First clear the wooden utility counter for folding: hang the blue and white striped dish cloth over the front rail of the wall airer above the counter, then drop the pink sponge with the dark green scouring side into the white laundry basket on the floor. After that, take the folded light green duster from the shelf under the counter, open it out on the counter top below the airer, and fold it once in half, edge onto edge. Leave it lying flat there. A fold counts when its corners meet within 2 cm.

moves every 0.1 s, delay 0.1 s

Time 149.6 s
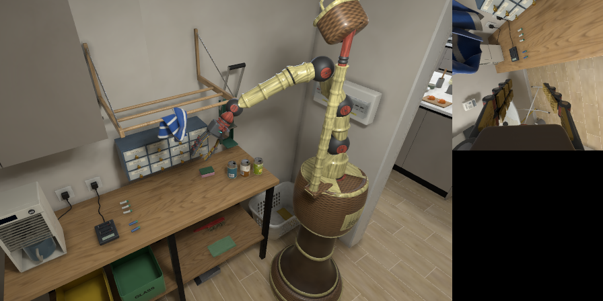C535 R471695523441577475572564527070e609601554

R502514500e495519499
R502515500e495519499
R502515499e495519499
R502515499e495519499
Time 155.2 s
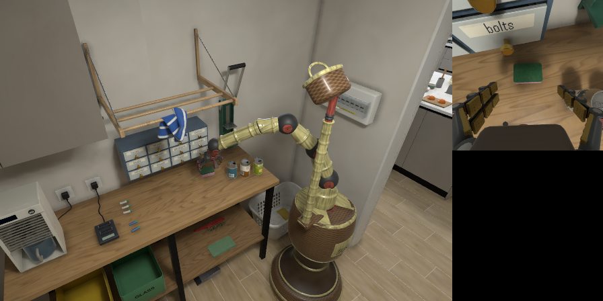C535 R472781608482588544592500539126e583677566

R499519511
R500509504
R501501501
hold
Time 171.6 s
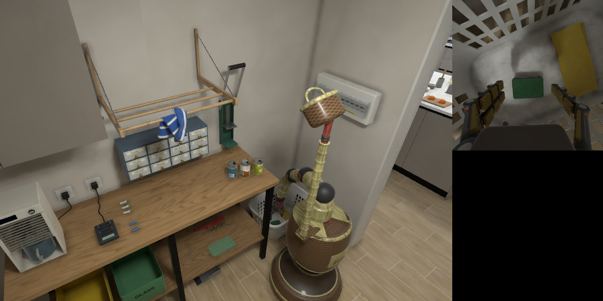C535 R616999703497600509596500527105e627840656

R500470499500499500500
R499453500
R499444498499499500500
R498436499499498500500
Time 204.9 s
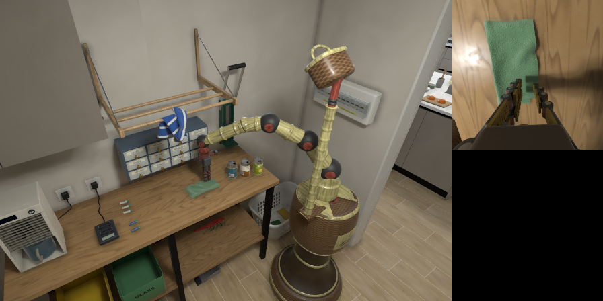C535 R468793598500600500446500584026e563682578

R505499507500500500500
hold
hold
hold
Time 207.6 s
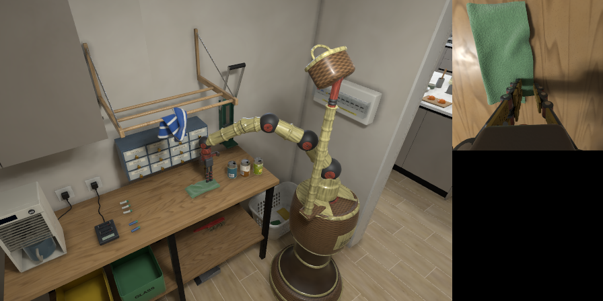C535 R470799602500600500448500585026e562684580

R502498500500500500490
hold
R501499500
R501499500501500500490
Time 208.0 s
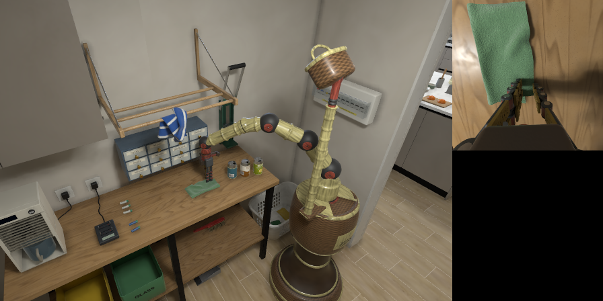C535 R470799602500600500448501585021e562684580

R501498500501500500491
R501498499500500501492
R502498499500500501492
R502498500500500500492
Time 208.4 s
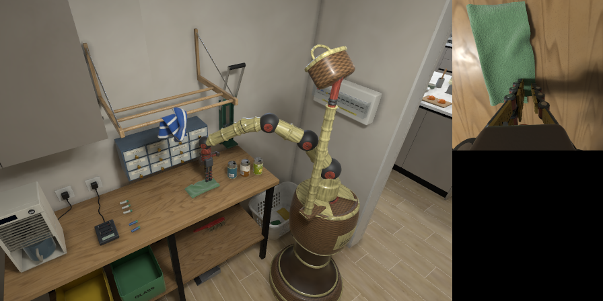C535 R470799602500600500448500585015e562684580

R501498500500500500493
hold
hold
R502498499500500500495
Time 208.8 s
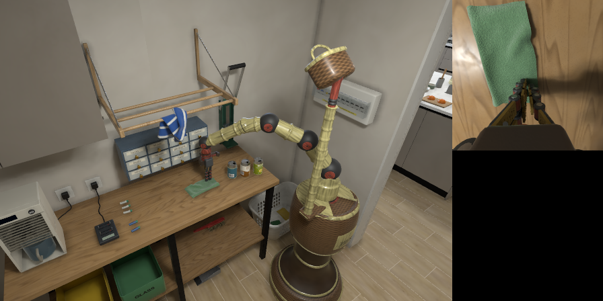C535 R470799602500600500448500585004e562684580

hold
hold
hold
hold
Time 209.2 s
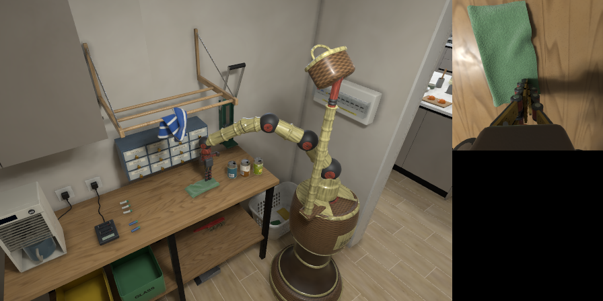C535 R470799602500600500448500585000e562684580

R502497500
R502493500
R501489500
R501485500
R502485500
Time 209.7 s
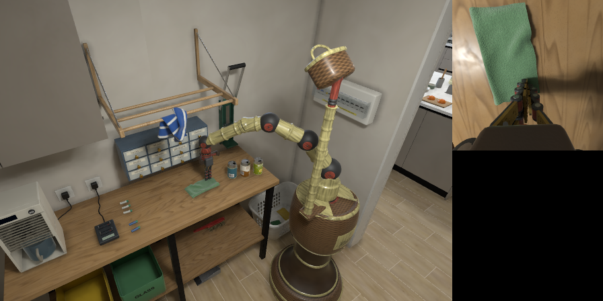C535 R470797602500600500448500585000e563683580

R502490500
hold
hold
R501498499500500500528
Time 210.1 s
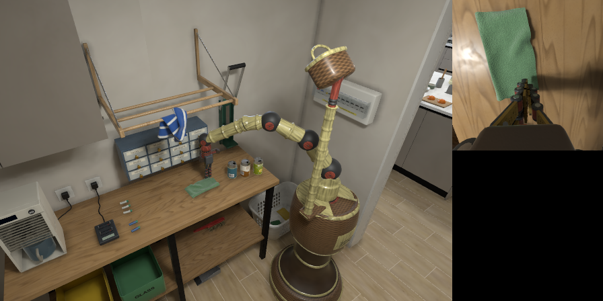C535 R470794602500600500448500585000e564682580

R502499498
R503501497500499500500
R503502496
R503502496500499501500
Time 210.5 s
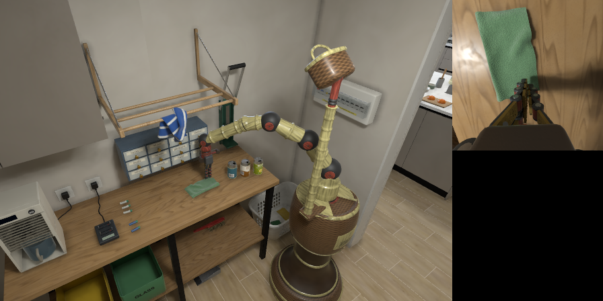C535 R470795602500600500447500585003e564682580

R503502496500499501500
R503501496500499500500
R502501496500499500500
R502502496500499500500
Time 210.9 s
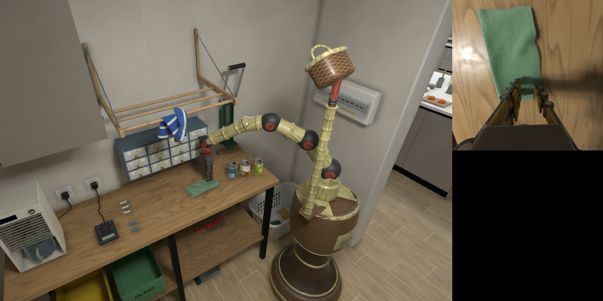C535 R471796600500600500446500584028e564682579

R502502497500499500500
R502502498
R502503499
R502503499
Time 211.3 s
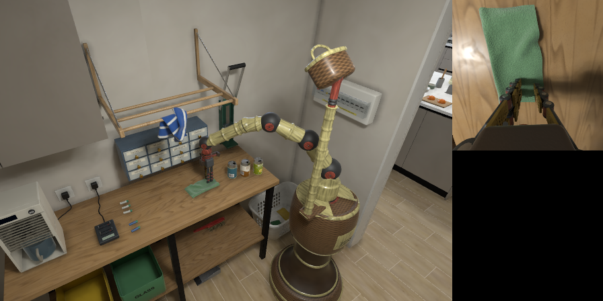C535 R471798599500600500445500583028e563682579

R502503499
R502503499
R502497500
hold
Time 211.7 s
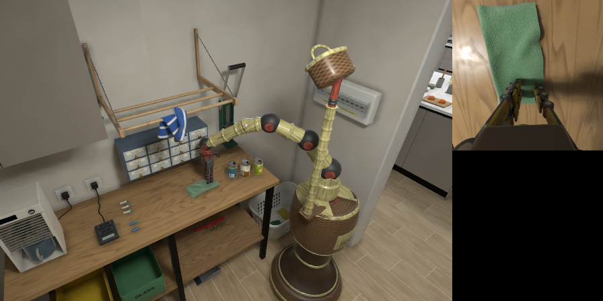C535 R471800599500600500445500583028e563683579

hold
R502499499
hold
hold
hold
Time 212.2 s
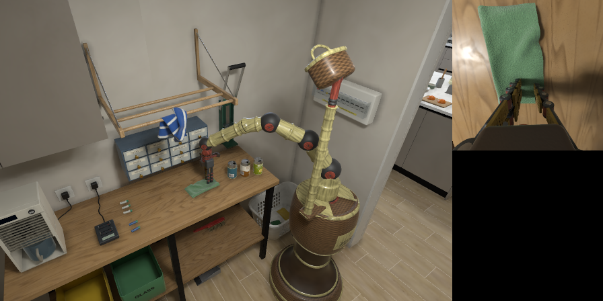C535 R471799599500600500445500583028e563683579

R502499500500500500490
R502499500500500500490
R502499499500500500490
hold
R501498500500500500490
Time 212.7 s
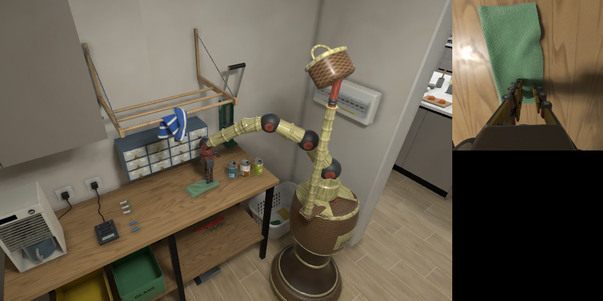C535 R471799599500600500445500583019e563683579

R501498500500500501491
R501498500500500501493
R502498500500500500495
R502498500500500500495
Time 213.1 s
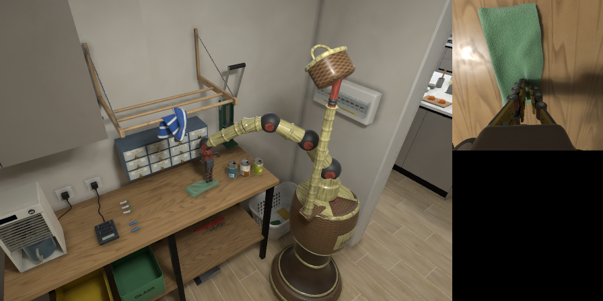C535 R471799599500600500445500583008e563682579

hold
R501497499
R501493499
R502488500
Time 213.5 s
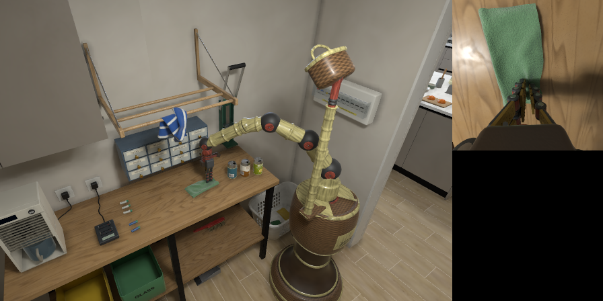C535 R471799599500600500445500583007e563682579

R502485500
R502485500
R501490499
hold
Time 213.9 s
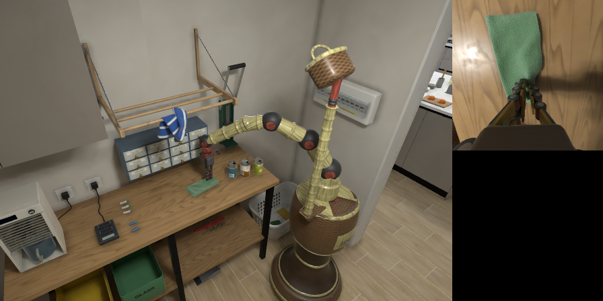C535 R471794599500600500445500583007e565680578

hold
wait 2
R502498500500500500510
R502498500500500500508
hold
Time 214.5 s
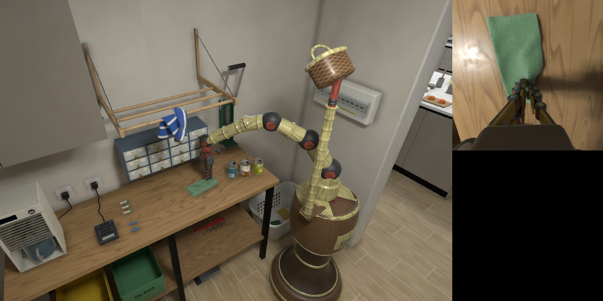C535 R471794599500600500445500583007e565680578

hold
hold
hold
R501498500500500500497
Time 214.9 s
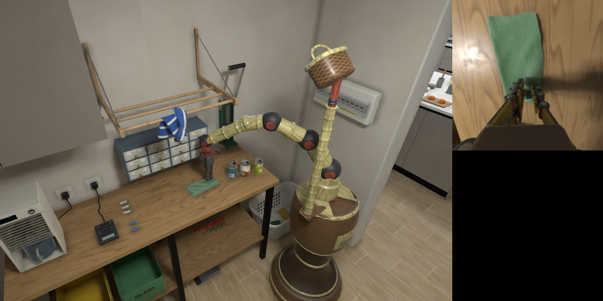C535 R471794599500600500445500583015e565680578

hold
hold
R502498499500500500487
hold
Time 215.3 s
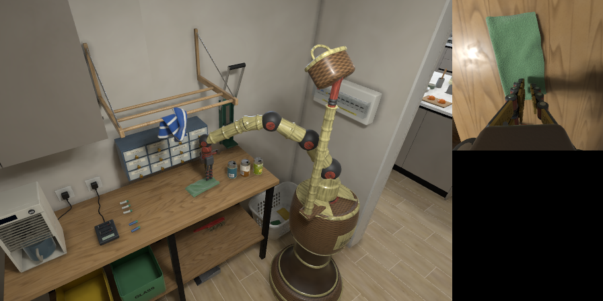C535 R471794599500600500445501583012e565680578

hold
hold
hold
hold
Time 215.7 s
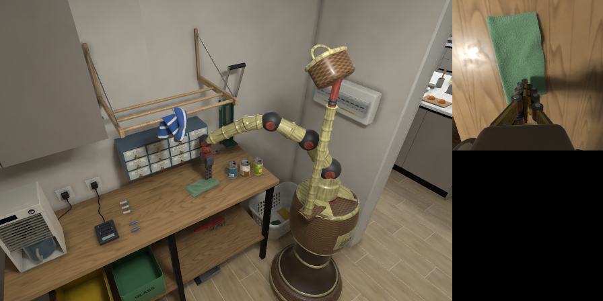C535 R471794599500600500445501583000e565680578

R499497498501510501533
R496495496501522501500
R494494493500533500500
R492494492500540500500
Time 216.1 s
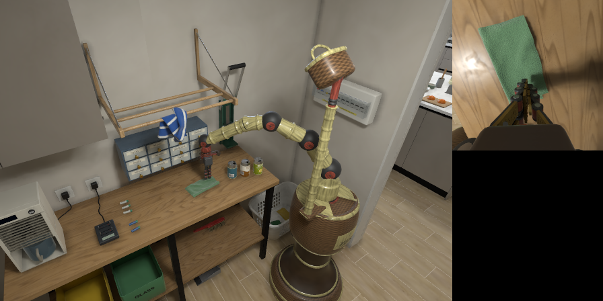C535 R470793598500600500464500593000e564680578

R491494492500543500500
R492494492500544500500
R491494492500544500500
R491495492500544500500
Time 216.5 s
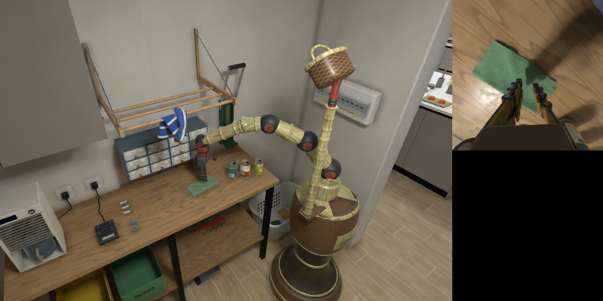C535 R465791594500600500529500596027e562683576

R490495492500544501500
R491497493499544501500
R490497493495544502500
R489497493490543503500
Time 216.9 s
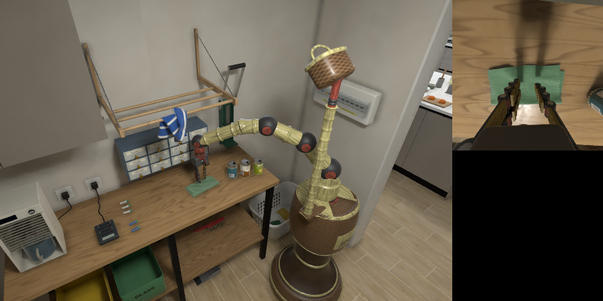C535 R460790591499600498582502557033e559685575

R489498493488542505500
R488498494489542505500
R488498493489543505500
R487500494488543505500
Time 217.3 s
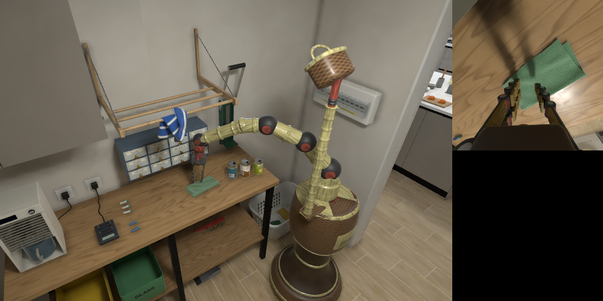C535 R454790588488598485599512496033e560686578

R487501495488542505500
R487500496488542505500
R487501498488541505500
R487503501488538504500
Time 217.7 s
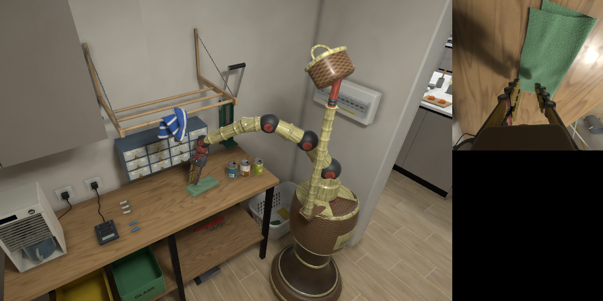C535 R448791586470594481575510435033e562683579

R487506505489530504500
R489507507490520503500
R494504505494510502500
hold
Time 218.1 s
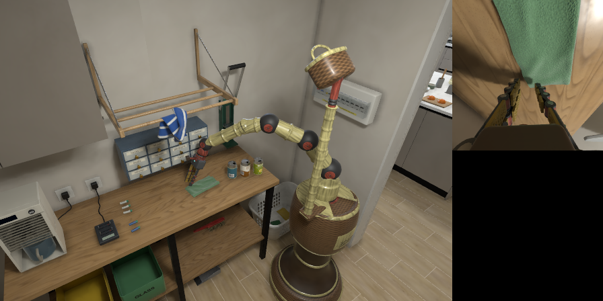C535 R442794588459589480544500410033e562685580

hold
hold
hold
hold
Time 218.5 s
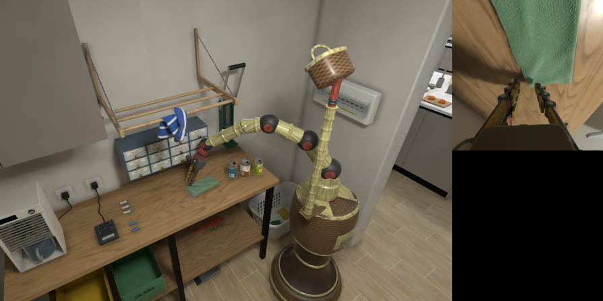C535 R442794588459589480543500410033e562685580

R501500500
R502501500
R502502500
R502503500
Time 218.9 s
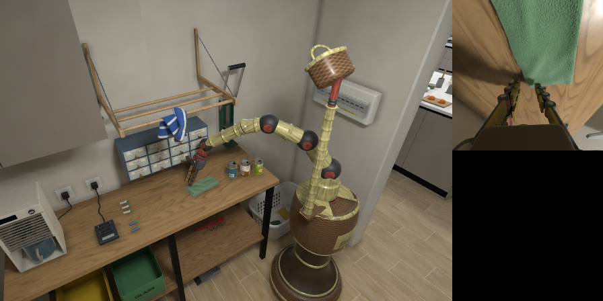C535 R442795588459589480543500410033e562685580

R501503500
R501503500
R502502500
R502503499
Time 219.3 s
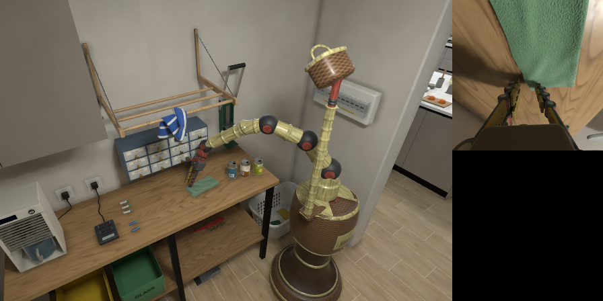C535 R442798588459589480544500410033e561686581

R502503499
R502503499
R502498500
hold
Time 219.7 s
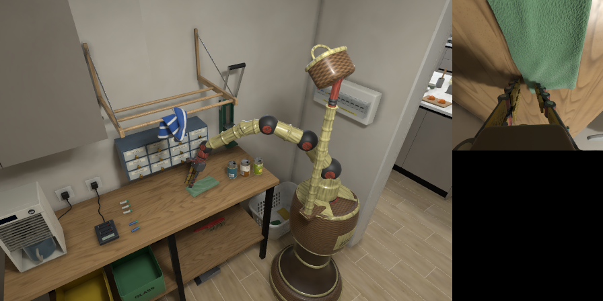C535 R442799588458589480544500410033e561687581

hold
hold
hold
hold
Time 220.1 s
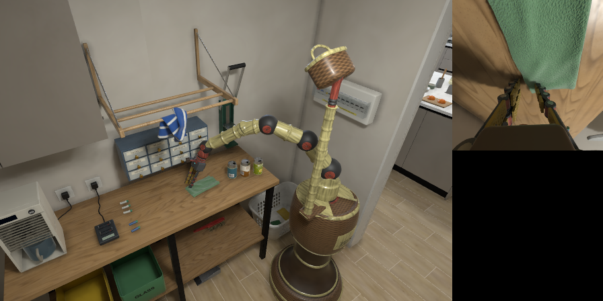C535 R442799588459589480544500410033e561687581

R502500499
R502501499500500500467
hold
hold
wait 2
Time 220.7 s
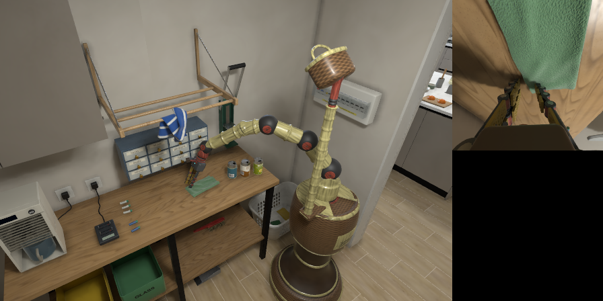C535 R442799588458589480544500410032e561687581

R502501499
hold
hold
hold
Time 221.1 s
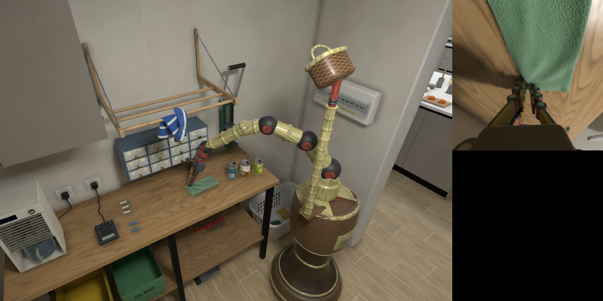C535 R442799588459589480544500410007e561687581

hold
R501498499
R501493500
R501488500
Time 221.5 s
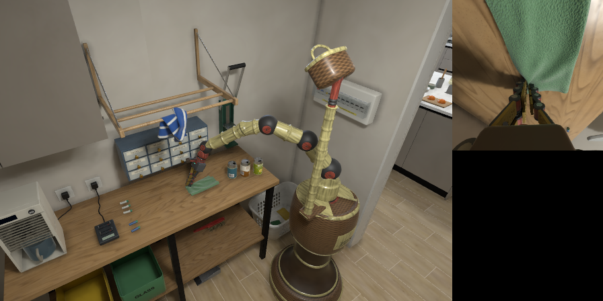C535 R442799588459589480544500410003e561687581

R502484500
R502484499
R501489500
hold
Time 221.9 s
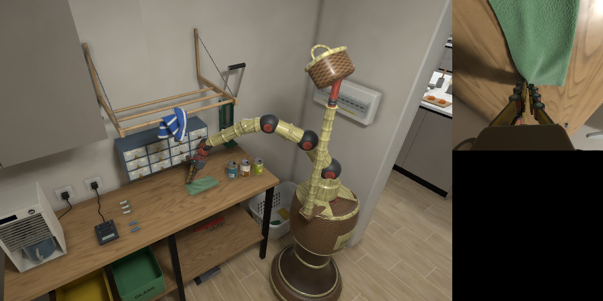C535 R442794588459589480544500410003e562685580

R501499500
hold
hold
R508488491501498500500
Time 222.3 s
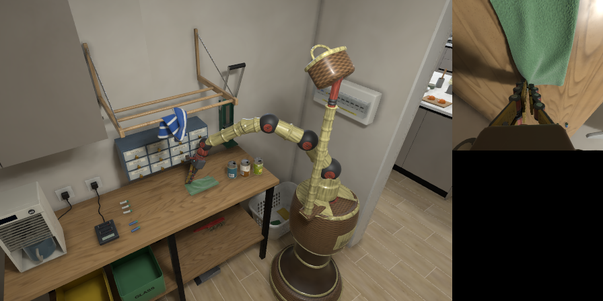C535 R442794588459589480544500410003e562685580

R514479482503495499500
R519474474505493498500
R522478468506492497500
R524484464507492497500
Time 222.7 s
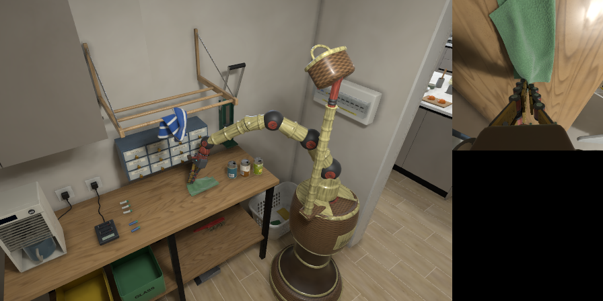C535 R448786580461590481550504414003e567678576

R525491462508491497500
R525497462508491497500
R524502464508492497500
R521508469507495497500
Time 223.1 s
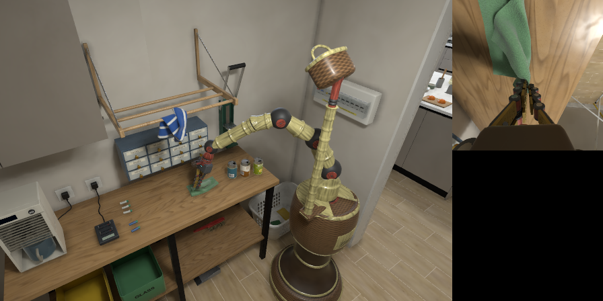C535 R458784564466593488561512422003e573670566

R518514474505498498500
R516519478504499498500
R514521480504499499500
R513519482503499499500
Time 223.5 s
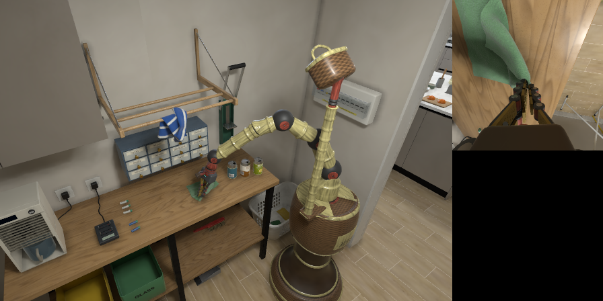C535 R465791553470595495564516425003e575668559

R511515485503499499500
R507507492
hold
R502498500
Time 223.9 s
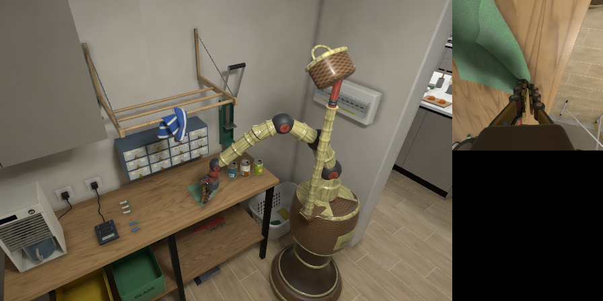C535 R469798548471596498565518426003e574670555

hold
R501498499500500500521
hold
hold
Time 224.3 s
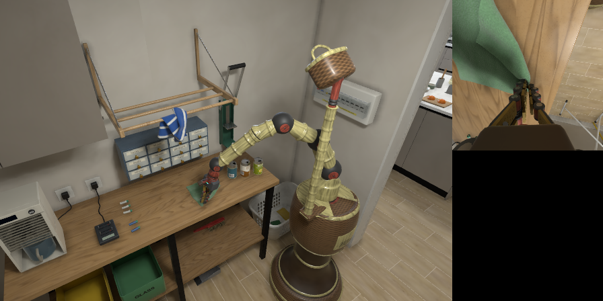C535 R469798548471596497565518426003e574670555

hold
hold
hold
hold
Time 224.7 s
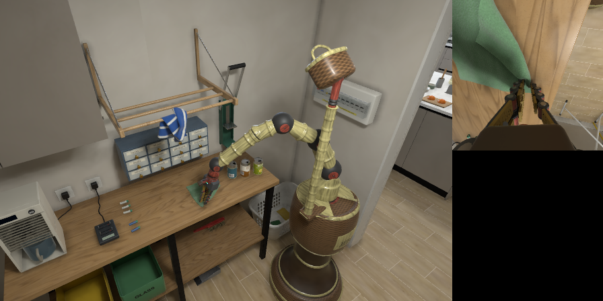C535 R469798548471596497565518426018e574670555

hold
R502496500
R503487500
R504477503500499499500
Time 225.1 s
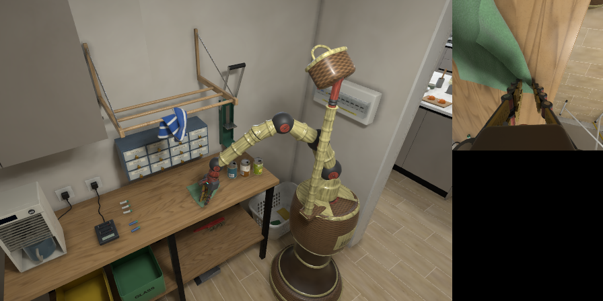C535 R469797548471596497565518426024e574670555

R506474517502494492500
R508480533503488484503
R508490545503485480503
R509500549503484481503
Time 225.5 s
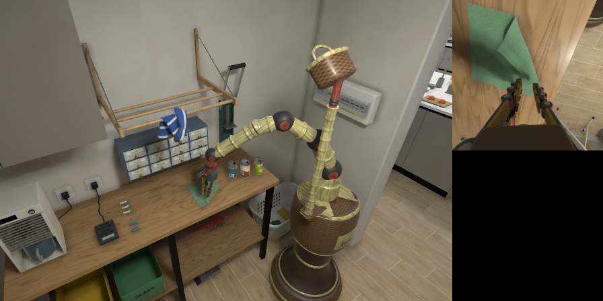C535 R471788558486599498576509435024e574668558

R510506547502485489503
R510508542501486496500
R510507533501489499500
R507505523501493500500
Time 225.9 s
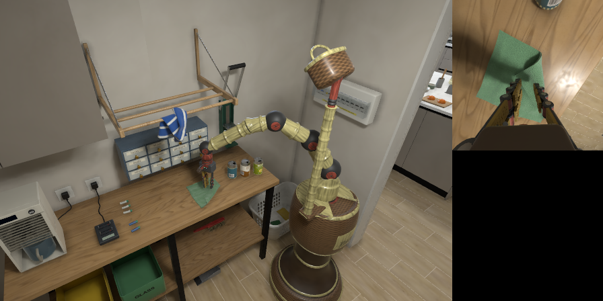C535 R474791578500600499588499453027e568674567

R503502512
R501500503
hold
hold
